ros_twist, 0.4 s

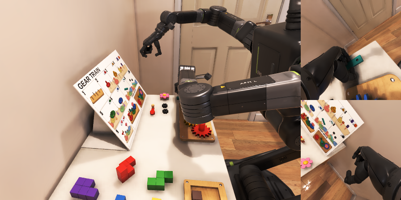R 558 -340 943, 0 1 -100, 94 33 0, 29, tips 16 17 107, 16 77 108, 6 44 74, -10 40 66, -21 39 60. L 369 -210 746, 0 0 -100, -4 100 0, 12, tips 17 -27 106, 18 -64 108, 6 -43 74, -10 -40 66, -21 -39 60. Base. Camera 460 637 1235, 10 -86 -50, -99 -9 -4

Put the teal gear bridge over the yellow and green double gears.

right_twist: {linear: {x: 0.000, y: 0.000, z: 0.000}, angular: {x: 0.00, y: 0.00, z: 0.00}}
right_gripper: {position: 0.029}
right_thumb: {thumb_x: 0.000, thumb_y: 0.000, thumb_z: 0.000}
right_index: {index_x: 0.000, index_y: 0.000, index_z: 0.000}
right_middle: {middle_x: 0.000, middle_y: 0.000, middle_z: 0.000}
right_ring: {ring_x: 0.000, ring_y: 0.000, ring_z: 0.000}
right_little: {little_x: 0.000, little_y: 0.000, little_z: 0.000}
left_twist: {linear: {x: -0.001, y: 0.001, z: -0.004}, angular: {x: 0.00, y: 0.00, z: 0.00}}
left_gripper: {position: 0.000}
left_thumb: {thumb_x: 0.003, thumb_y: -0.016, thumb_z: -0.003}
left_index: {index_x: 0.004, index_y: 0.013, index_z: -0.007}
left_middle: {middle_x: 0.001, middle_y: 0.001, middle_z: -0.007}
left_ring: {ring_x: 0.000, ring_y: 0.001, ring_z: -0.006}
left_little: {little_x: 0.000, little_y: 0.000, little_z: -0.007}
cmd_vel: {linear: {x: 0.000, y: 0.000}, angular: {z: 0.000}}
